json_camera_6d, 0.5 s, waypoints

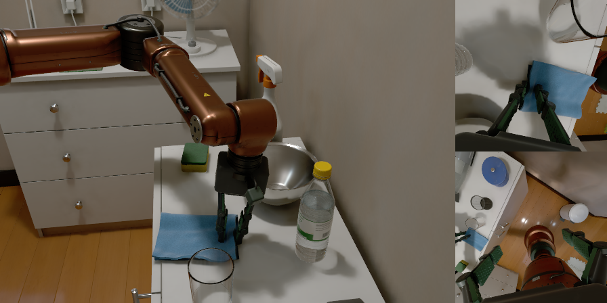R -306 70 355, 0 83 55, -61 44 -66, 138. L 7 167 890, -12 82 55, -99 -12 -4, 24. Camera 656, 0 -83 -55
{"right": {"position": [-0.306, 0.070, 0.355], "rotation": [0.792, 0.338, -0.508, -0.610, 0.439, -0.660], "gripper": 0.138}, "left": {"position": [0.007, 0.167, 0.890], "rotation": [-0.032, 0.554, -0.832, -0.992, -0.121, -0.042], "gripper": 0.024}}

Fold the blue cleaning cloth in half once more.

{"right": {"position": [-0.306, 0.070, 0.355], "rotation": [0.792, 0.339, -0.507, -0.610, 0.439, -0.660], "gripper": 0.138}, "left": {"position": [0.003, 0.169, 0.892], "rotation": [-0.031, 0.553, -0.833, -0.993, -0.115, -0.040], "gripper": 0.005}}
